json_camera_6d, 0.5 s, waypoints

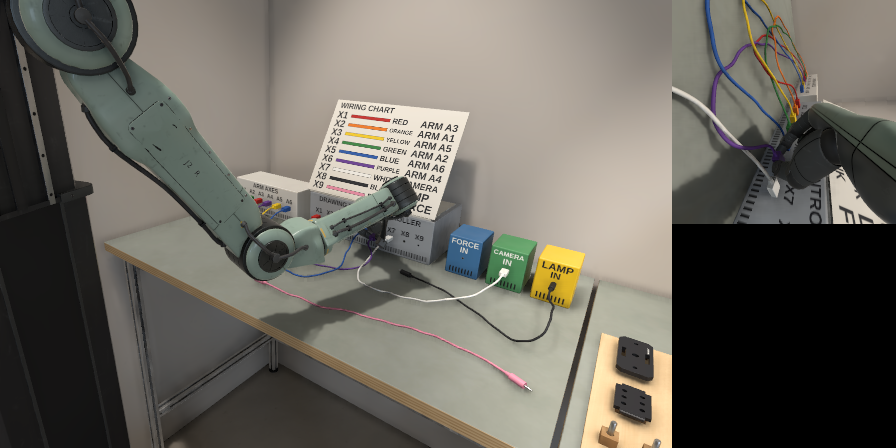R 104 28 1159, 33 47 82, -82 -29 50, 1, tips 21 42 148, 26 71 150, 8 54 76, -14 52 68. Base. Camera 493, 4 -93 -36
{"arm": {"position": [0.104, 0.028, 1.159], "rotation": [-0.469, 0.834, -0.291, -0.818, -0.286, 0.500], "gripper": 0.001, "thumb": [0.021, 0.042, 0.148], "index": [0.026, 0.071, 0.150], "middle": [0.008, 0.054, 0.076], "ring": [-0.014, 0.052, 0.068]}, "base": [0.000, 0.000, 0.000]}

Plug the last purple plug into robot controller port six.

{"arm": {"position": [0.113, 0.025, 1.170], "rotation": [-0.447, 0.841, -0.304, -0.838, -0.275, 0.471], "gripper": 0.000, "thumb": [0.023, 0.069, 0.137], "index": [0.026, 0.044, 0.137], "middle": [0.008, 0.053, 0.076], "ring": [-0.014, 0.051, 0.068]}, "base": [0.000, 0.000, 0.001]}
